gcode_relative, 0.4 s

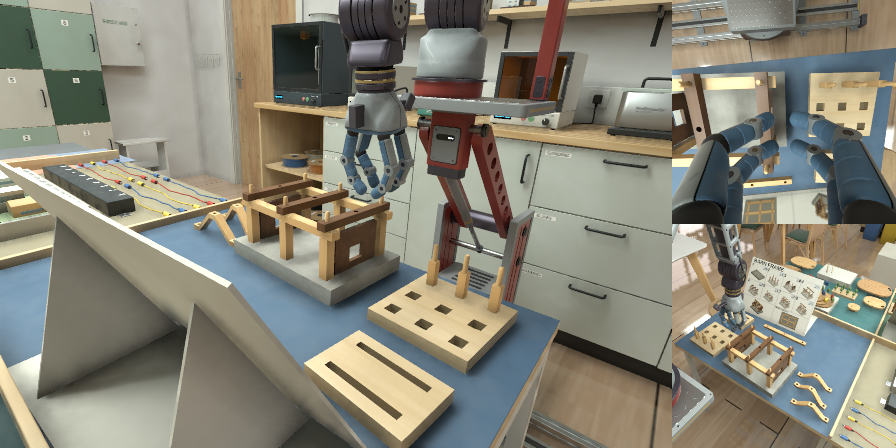R 587 106 185, -11 0 -99, 4 100 0, 16, tips 18 -17 145, 18 14 145, -18 15 145, -18 -14 145. Base. Camera 1093 469 356, -70 -62 -36, -67 74 3

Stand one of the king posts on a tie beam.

G91 G1 X-21.0 Y64.0 Z-25.1 A0.2 B13.0 C-0.1 S21.8
